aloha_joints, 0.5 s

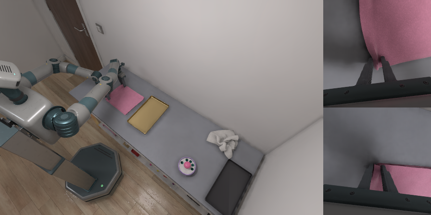R joints 71 -9 -87 24 -109 82 48, 747 -15 16, -3 -15 -99, -20 -97 15, 26. L joints 68 23 -94 96 -108 72 63, 550 27 16, -4 -15 -99, -21 -97 15, 26. Torso joints 783. Base. Camera -67 -886 1283, 49 27 -83, 47 -88 -1
[1.191, 0.398, -1.646, 1.683, -1.881, 1.263, 1.106, 0.20, 1.245, -0.164, -1.527, 0.423, -1.902, 1.425, 0.834, 0.20, 0.783, 0.000, 0.000, 0.000]

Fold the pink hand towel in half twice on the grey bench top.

[1.188, 0.391, -1.645, 1.679, -1.880, 1.262, 1.109, 0.20, 1.242, -0.137, -1.531, 0.473, -1.906, 1.430, 0.855, 0.20, 0.783, 0.000, 0.000, 0.000]
